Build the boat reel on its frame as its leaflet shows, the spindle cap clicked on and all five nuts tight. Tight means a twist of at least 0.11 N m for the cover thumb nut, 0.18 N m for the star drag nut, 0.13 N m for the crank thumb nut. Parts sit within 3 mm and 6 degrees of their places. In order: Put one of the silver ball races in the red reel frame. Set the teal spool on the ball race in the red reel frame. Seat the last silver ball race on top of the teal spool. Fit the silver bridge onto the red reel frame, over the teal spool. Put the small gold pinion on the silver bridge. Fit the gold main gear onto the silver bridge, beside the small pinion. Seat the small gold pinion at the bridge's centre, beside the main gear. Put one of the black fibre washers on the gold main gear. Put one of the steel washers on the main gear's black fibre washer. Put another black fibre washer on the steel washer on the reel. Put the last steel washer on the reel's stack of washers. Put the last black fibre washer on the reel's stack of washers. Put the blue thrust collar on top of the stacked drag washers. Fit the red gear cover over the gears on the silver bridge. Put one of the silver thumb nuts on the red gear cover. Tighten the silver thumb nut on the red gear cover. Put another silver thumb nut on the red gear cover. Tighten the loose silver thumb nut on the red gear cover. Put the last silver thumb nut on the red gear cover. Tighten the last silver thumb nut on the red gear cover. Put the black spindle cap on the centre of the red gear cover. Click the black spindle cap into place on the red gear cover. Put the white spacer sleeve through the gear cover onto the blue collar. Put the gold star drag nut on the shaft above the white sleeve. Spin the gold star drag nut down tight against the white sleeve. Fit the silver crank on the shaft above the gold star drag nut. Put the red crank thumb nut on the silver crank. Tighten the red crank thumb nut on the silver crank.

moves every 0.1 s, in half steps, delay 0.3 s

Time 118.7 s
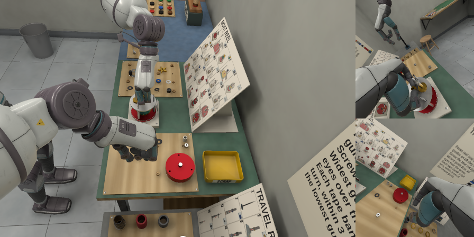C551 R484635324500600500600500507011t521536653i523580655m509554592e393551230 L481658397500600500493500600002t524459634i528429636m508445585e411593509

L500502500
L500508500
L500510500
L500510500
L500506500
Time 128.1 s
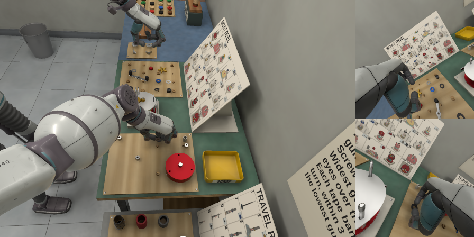C551 R496677365500600500600500499006t524539633i527576635m509555581e427579266 L481639455500600500400500493012t524464633i526419636m508445593e377584541

R472440540500462502500e508452490
R474438542500462502500i500497499e508454492
R472440542500462502500t500503499e508456494
R470440542500462502500i501496499m500500499e510454496
R474438542502462502500t500504499m500500498e510450498
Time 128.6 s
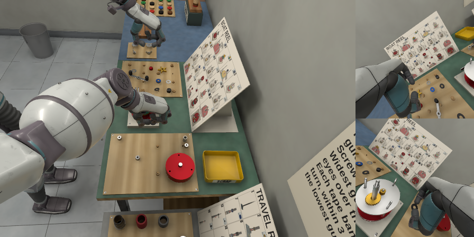C551 R490663375501600499596500529006t524538633i527576635m509555585e428570264 L481639455500600500400500493012t524464633i526419636m508445593e377584541

R474438542502460502500m500500497e512448502
R470444544500460502500e514452508
R468450546500462502500m500500498e516456514
R468466550502464502500e518464520
R468486550502468502500e520478526
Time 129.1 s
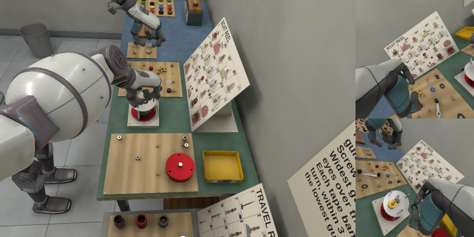C551 R483647386501600500579500561006t524538634i527575635m509555582e431558263 L481639455500600500400500493012t524464633i526419636m508445593e377584541

R474504538500478500500e518492524
R486510522500488500500e512500516
R494510508t500502499i500498499m500500501
R498504502502498502500m500500502
R500500500m500500503
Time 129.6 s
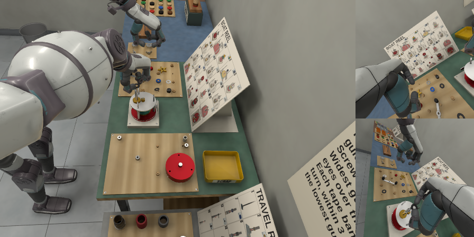C551 R475642397501600499560500580006t524538634i527575635m509555581e435550268 L481639455500600500400500493012t524464633i526419636m508445593e377584541

hold
Rm500500502
R500504500
R498508500
R498514500
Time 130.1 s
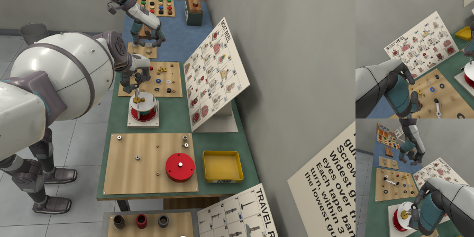C551 R474643397500600500559500581006t524538634i527575635m509555584e436551269 L481639455500600500400500493012t524464633i526419636m508445593e377584541

R500518500
R500518500
R500514500
R500510502
R502506502
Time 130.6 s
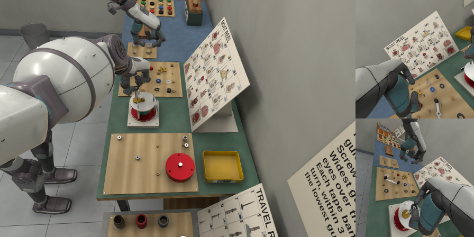C551 R474646397500600500559500581006t524538634i527575635m509555585e436553269 L481639455500600500400500493012t524464633i526419636m508445593e377584541

R502504502498500500500
R502502498
hold
R498500496
R496500498
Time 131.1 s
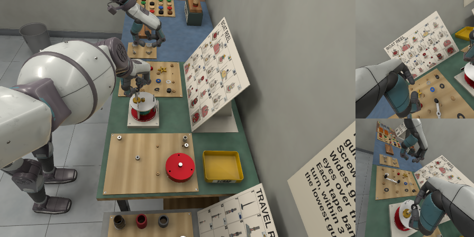C551 R474648398500600500559500581006t524538634i527575635m509555585e436554270 L481639455500600500400500493012t524464633i526419636m508445593e377584541

R496502500
R498502504
R500502506
hold
R502502500
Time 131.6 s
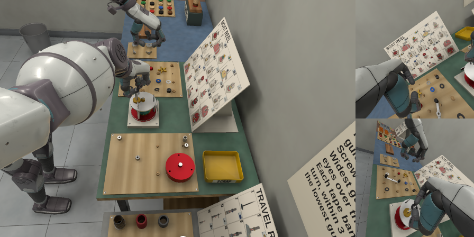C551 R474648397500600500559500581006t524538634i527575635m509555585e436554270 L481639455500600500400500493012t524464633i526419636m508445593e377584541

R504502498
hold
R500502498
R498502496
R496502498
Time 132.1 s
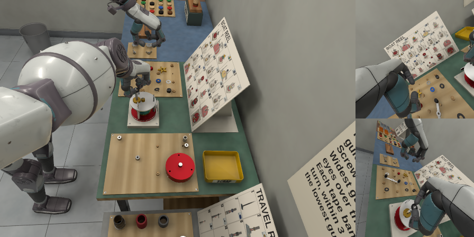C551 R474648398500600499559500581006t524538634i527575635m509555585e436555270 L481639455500600500400500493012t524464633i526419636m508445593e377584541

R496502502
hold
R500502504
R500504502
R502506500
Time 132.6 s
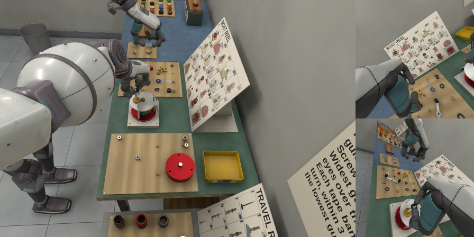C551 R474649397500600499559500581006t524539633i527575635m509555585e436555270 L481639455500600500400500493012t524464633i526419636m508445593e377584541

R502514500
R500522500
R500532500e500514506
R500536500e500516506
R500534500
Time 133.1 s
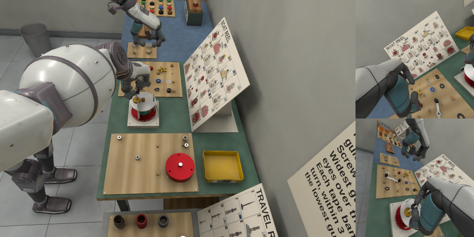C551 R474651398500600499559501581006t524539633i527575635m509555585e436556270 L481639455500600500400500493012t524464633i526419636m508445593e377584541

R498530500
R500516500
hold
hold
L506510498500508500500i499500500
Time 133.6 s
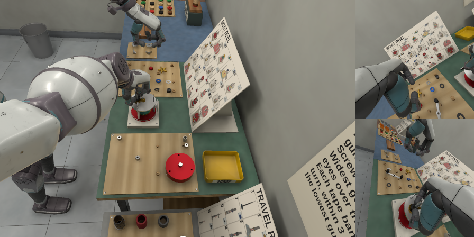C551 R474659398500600499559501581006t524539633i527575635m509555585e436561272 L481639455500600500400500493012t524464633i526419636m508445593e377584541

Rt500501500i500499500 L514520498500516500500t500502500i499498500
Rt500499500i500501500 L520532498500526500500
L524538496500532500500
Rt500498500 L528542496500536498500i500499499e508496498
R500498500t500498500i499503500m500500501 L528542496500536498500
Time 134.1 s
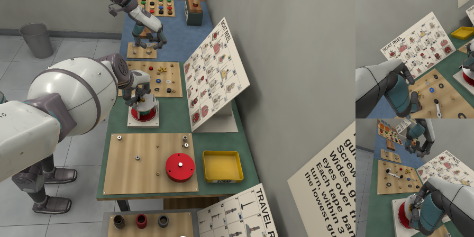C551 R474660398500600500559500581006t523539633i527575635m509555585e436561272 L483642454500600500400500501013t524465633i526418636m508445593e378584541

R502488500t500497500i499505500m500500504 L528542496498536500500
R502474500m500499506 L528542494498536500500
R500452500t501499500m500500506 L530540494498536500500
R500438498m500500504e500458490 L528540496498536500500
R504438486500506500500e496458482 L526542496498536500500
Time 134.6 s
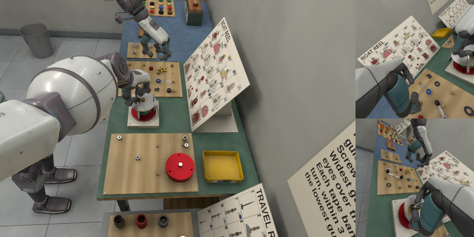C551 R474658398500600500559500581010t523536633i526579635m509555587e436561272 L490653453500600500406500533015t524466633i526417635m508445593e380584539

R508450470500514500500m500500501 L526542496500536498500
R512470448500524502500m500500501 L528544494500536498500
R519484426500532500500 L530538494500534500500
R519496416500536500500e456504446 L528540494500534500500
R519496414500536500500e458502450 L526538494500532500500
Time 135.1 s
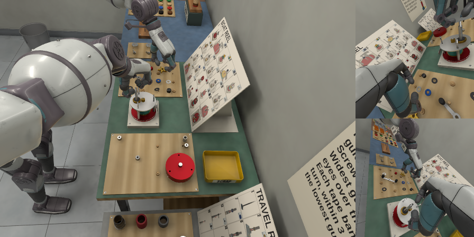C551 R475644393500600500565500576012t524535633i526581635m509554592e434553267 L497664452500600500422500563015t524466633i526417635m508445593e387585535

R519492416500538500500e458500452 L520528498500526500500
R519498418500538500500e460504456 L512520498498516500500
R519494420500536500500e462500462 L508506498498508498500
R519494418498536500500
R519494416498538500500 L498502500
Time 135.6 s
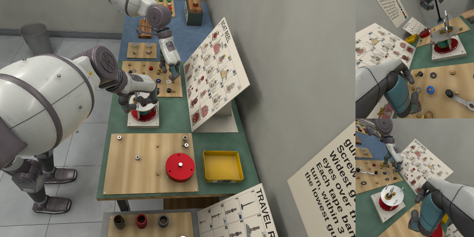C551 R481642371500600500586500551012t524535633i526581635m509554593e423553253 L504674450500600500442500582015t524466633i526417635m508445593e396590527

R519496418498536500500
R517496428498532500500e472494476
R514496442498526500500e480492482
R512496460498518500500e486496488
R506502476498512500500e494500494
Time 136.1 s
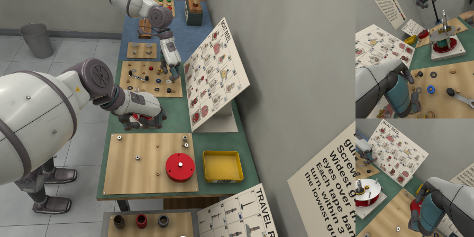C551 R486641350500600500598500520012t524535633i526581635m509554593e413554244 L504674450501600499444501583015t524466633i526417635m508445593e396591525

hold
R500500496500502500500
hold
hold
L500510498502500500500
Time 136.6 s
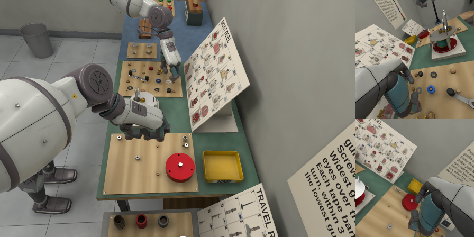C551 R488640342500600500600500507012t524535633i526581635m509554593e409553241 L504674450501600499444501583015t524466633i526417635m508445593e396591525

L502520494
L502530492502500502500
L504530494e510508488
L502526498e506506492
L500518500e502506496
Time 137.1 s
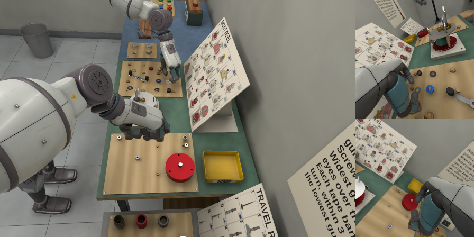C551 R488640342500600500600500507012t524535633i526581635m509554593e409553241 L504677449500600500444500583015t524466633i526417635m508445593e397592524

hold
hold
Lt500498500i500501501
Lt500495500i500504501
hold
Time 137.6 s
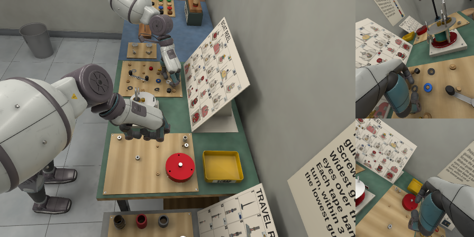C551 R488640342500600500600500507012t524535633i526581635m509554593e409553240 L505681448500600500444500583015t524466633i526417635m508445593e398593522

Li500505501
Li500505500
L500504502i500505500
Lt500499500i500505500
Lt500502499i500500501
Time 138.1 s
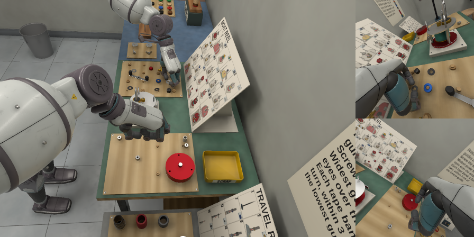C551 R488640342500600500600500507012t524535633i526581635m509554593e409553240 L505681448500600500444500583008t524462633i526421635m508445593e398593522

Lt500499498i500501499m500500498
Lt500498498i500502499m500501496
Lt501496499i501503499
Lm500500496
Lm500500496
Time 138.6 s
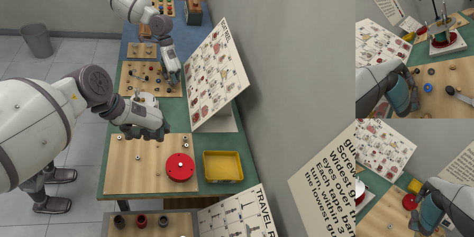C551 R488640342500600500600500507012t524535633i526581635m509554593e409553241 L505682448500600500444500583007t524462633i527425635m508445592e398593522

Lm500500496
Lt500497499m500500496
L500502500
L500494500m500500497
L498484500m500499497
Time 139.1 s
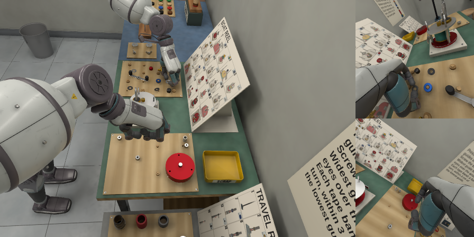C551 R488640342500600500600500507012t524535633i526581635m509554593e409553241 L505682448500600500444500583006t524462633i527424635m508446585e398593522

L498476498
L496472492t500498499i500503499m500499500
L490468480500498500500m500500502
L482458464500496500500m500501503
L470446446500494500500i500502499
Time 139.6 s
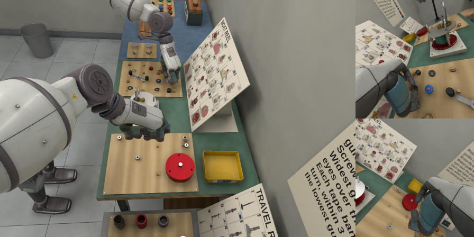C551 R488640342500600500600500507012t524535633i526581635m509554593e409553240 L504678448500600501444499583007t524462633i527425635m509445581e398592524

R500500500 L461436432500494500500m500500502
L457432428498492502500e502474510
L457430426498492502500t500497499i500503499
L459428426500494500500m500500499
L457434424500494502500t501496499i501504499m500500498
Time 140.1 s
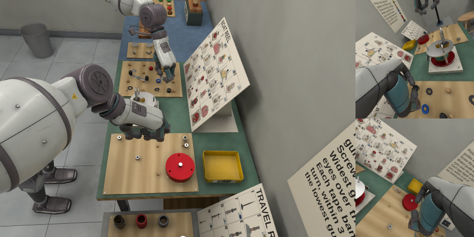C551 R488640342500600500600500507012t524535633i526581635m509554593e409553240 L497665435500600501440500580006t524462633i527425635m508445584e397588527

L459432426500492502500
L459432426500492500500m500500498
L455450422500494500500t500496499
L453472422498494502500m500500498
L459490430500494502500e524512474
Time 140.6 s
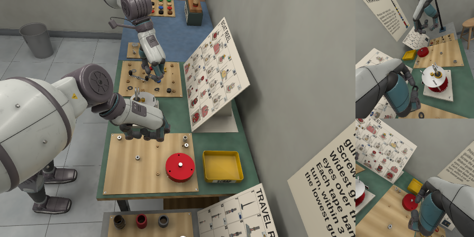C551 R488640342500600500600500507012t524535633i526581635m509554593e409553241 L486646416500600501434499575006t524462633i527425636m509445583e400584526

L470498446500496500500
L482504464
L490510482
Lt500497499m500500501
Li500503499m500500502
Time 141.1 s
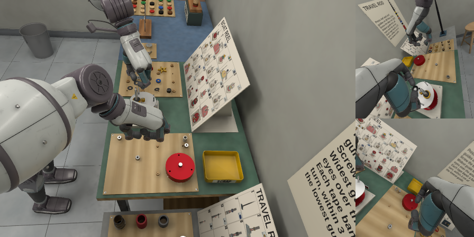C551 R488640342500600500600500507012t524535633i526581635m509554593e409553241 L476641399500600501431499572006t524462634i527425636m509445581e405586520

Lm500500503
Lm500500503
L500502500
L500506498
L500510498
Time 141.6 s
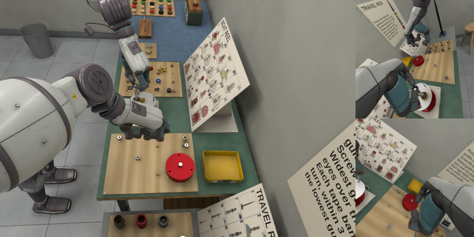C551 R488640342500600500600500507012t524535633i526581635m509554593e409553241 L475642397500600500431500572006t524462634i527425636m509445583e406587519

L500516498
L500520500
L500518500500498500500
L500514500
L502508500
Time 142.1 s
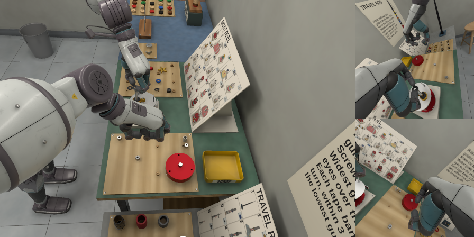C551 R488640342500600500600500507012t524535633i526581635m509554593e409553241 L475644397500600500431500572006t524462634i526425636m509445584e405588519

L502506500
L500504500
L496502500
L496502500
L498502502
